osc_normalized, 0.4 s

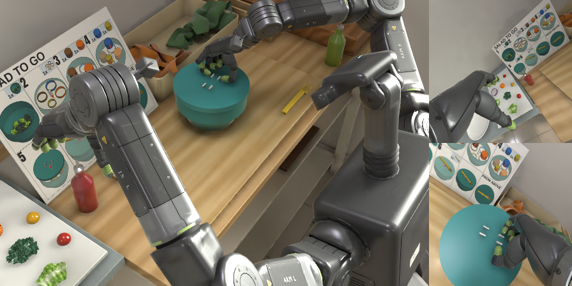R 572 -119 119, -3 13 -99, 99 11 -1, 19, tips 17 23 106, 17 71 108, 6 44 71, -10 41 61, -21 39 56. L 470 399 334, 0 0 -100, -100 0 0, 96, tips 15 12 123, 21 -106 124, 4 -106 125, -13 -107 122, -28 -104 102. Base. Camera -46 742 962, 41 -57 -71, -80 -60 2

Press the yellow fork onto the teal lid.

[-0.010, -0.006, 0.072, 0.000, 0.000, 0.000, 0.59, 0.000, 0.000, 0.000, 0.000, 0.000, 0.000, 0.000, 0.000, 0.000, 0.001, 0.003, 0.018, -0.002, -0.001, 0.014, 0.000, 0.000, 0.000, 0.000, 0.000, 0.000, -1.00, 0.000, 0.000, 0.000, 0.000, 0.000, 0.000, 0.000, 0.000, 0.000, 0.000, 0.000, 0.000, 0.000, 0.000, 0.000, 0.000, 0.000, 0.000]
